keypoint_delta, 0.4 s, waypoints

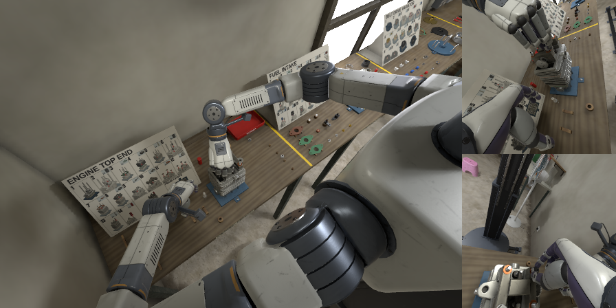R -19 719 392, 0 100 0, 20 0 -98, 0, tips 15 36 125, 16 58 126, 6 44 72, -10 41 63, -21 39 57. L -152 781 296, 0 100 0, -22 0 -98, 81, tips 15 2 124, 24 -95 125, 6 -95 125, -10 -40 66, -21 -39 59. Base. Camera 950, 0 84 54, 100 0 0

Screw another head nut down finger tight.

R502500500510500500485501503t501517494i503482493m500500495r500500495l501501497 L500500500499500496501500505t500500500m500500500r500500499l501501500 B500500500
